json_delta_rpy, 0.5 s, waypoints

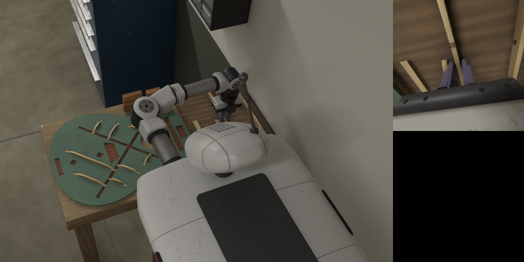R 656 -302 -2, 0 0 -100, -1 -100 0, 17. Base. Camera -342 364 1404, 54 -30 -78, -40 -91 7

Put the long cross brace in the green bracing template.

{"arm": {"position": {"x": 0.0, "y": 0.1, "z": 0.1}, "grip": 0.00}}
